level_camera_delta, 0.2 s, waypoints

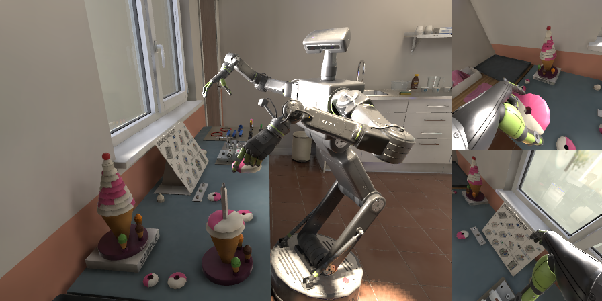R -51 233 1498, 5 98 -18, -95 -1 -30, 96, tips 15 -26 115, 21 119 116, 4 120 117, -13 120 113, -28 116 93. L 56 352 808, -28 90 33, 74 -1 67, 65, tips 15 7 124, 15 -100 125, 7 -45 63, -10 -43 55, -22 -42 51. Base. Camera 648, -1 35 94, 100 4 0

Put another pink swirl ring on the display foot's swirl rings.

R500500500500500500499t500500500i500501500m500501500l500500500 L499483465500472500485t500483502i500517502m500501501r500501500l500500500 B500500500
